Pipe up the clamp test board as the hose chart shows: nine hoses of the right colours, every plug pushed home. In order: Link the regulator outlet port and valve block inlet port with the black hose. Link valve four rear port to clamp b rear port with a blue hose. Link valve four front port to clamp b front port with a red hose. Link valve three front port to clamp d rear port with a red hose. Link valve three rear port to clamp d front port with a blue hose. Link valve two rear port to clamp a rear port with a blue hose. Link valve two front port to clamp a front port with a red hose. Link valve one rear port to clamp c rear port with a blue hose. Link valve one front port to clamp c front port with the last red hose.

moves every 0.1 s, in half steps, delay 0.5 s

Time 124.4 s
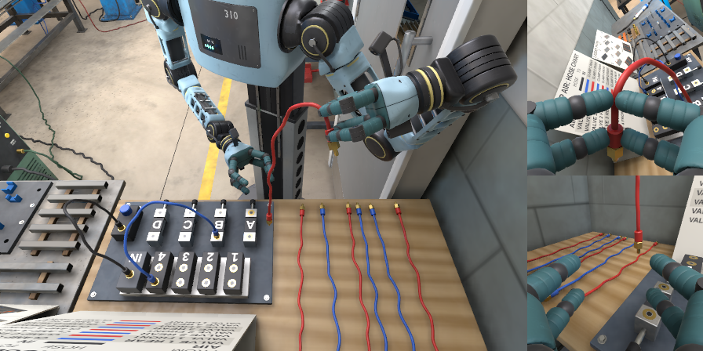C550 R486655377553503415415500447061t519462631i519539631m481539631r481461631e417641488 L514574334405527486505560580001t519508607i519491609m481489608r481512608e564624382

L485494518496512502500
hold
hold
hold
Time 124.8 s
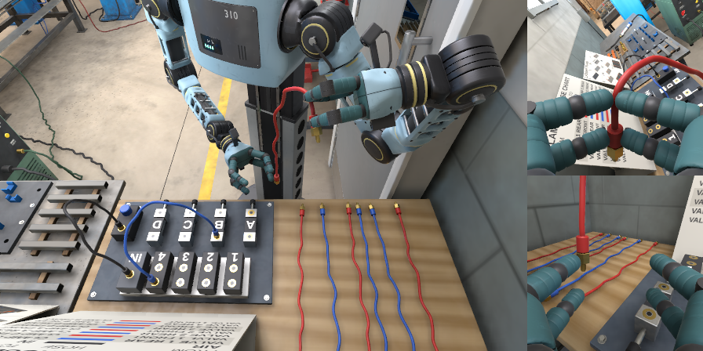C550 R486655377553503415415500447061t519462631i519539631m481539631r481461631e417641488 L508571340403525501517564575001t519508607i519491609m481489608r481512608e563623379

hold
hold
hold
L498498503
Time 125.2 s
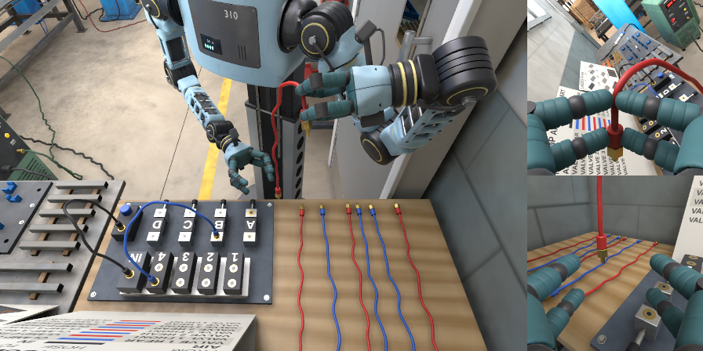C550 R485655377553503415415500447061t519462631i519539631m481539631r481461631e417641488 L506570343403524507521566572001t519508607i519491609m481489608r481512608e562623378

hold
hold
L499498504
hold
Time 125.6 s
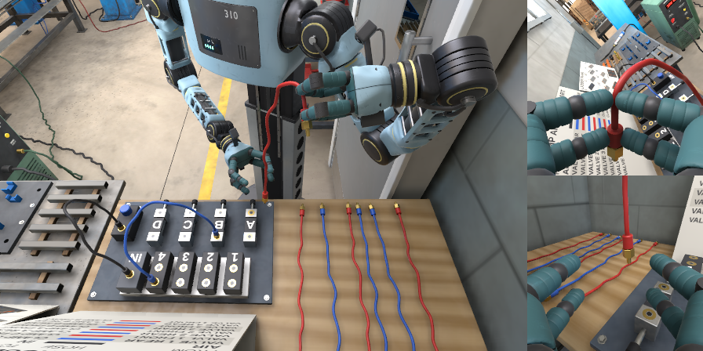C550 R486655377553503415415500447061t519462631i519539631m481539631r481461631e417641488 L506570343403524507521566572001t519508607i519491609m481489608r481512608e562623378

hold
hold
hold
hold
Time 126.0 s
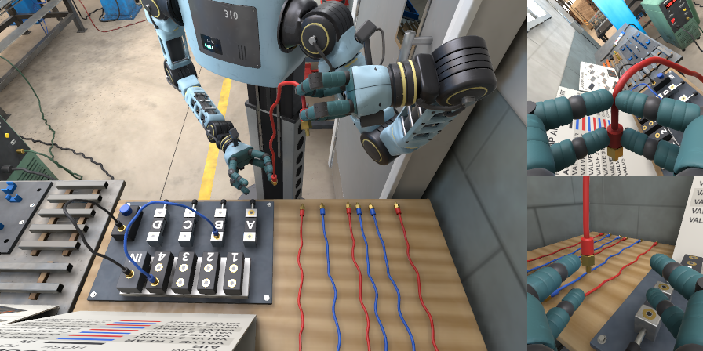C550 R485655377553503415415500447061t519462631i519539631m481539631r481461631e417641488 L505570343403524507521566572001t519508607i519491609m481489608r481512608e562623378

hold
hold
hold
hold
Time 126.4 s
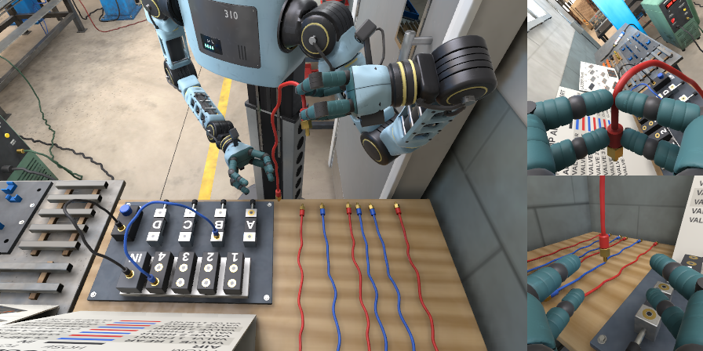C550 R486655377553503415415500447061t519462631i519539631m481539631r481461631e417641488 L505570343403524507521566572001t519508607i519491609m481489608r481512608e562623378

hold
hold
hold
hold
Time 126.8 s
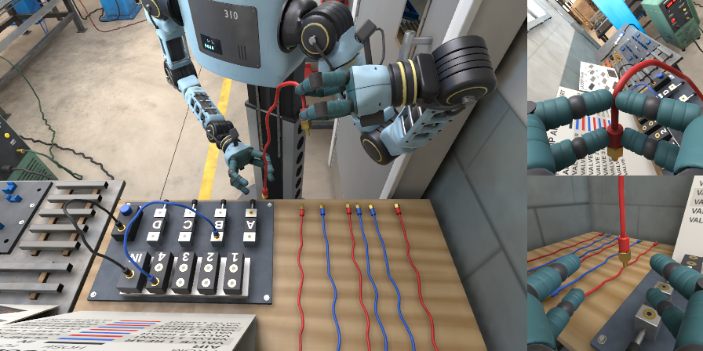C550 R486655377553503415415500447061t519462631i519539631m481539631r481461631e417641488 L505570343403524507521566572001t519508607i519491609m481489608r481512608e562623378

hold
hold
hold
hold
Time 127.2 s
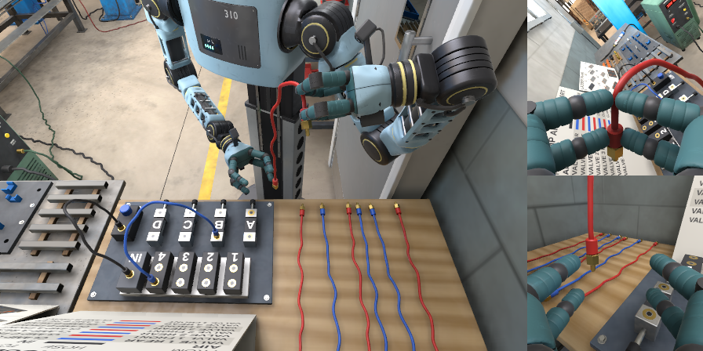C550 R486655377553503415415500447061t519462631i519539631m481539631r481461631e417641488 L505570343403524507521566572001t519508607i519491609m481489608r481512608e562623378

hold
hold
hold
hold
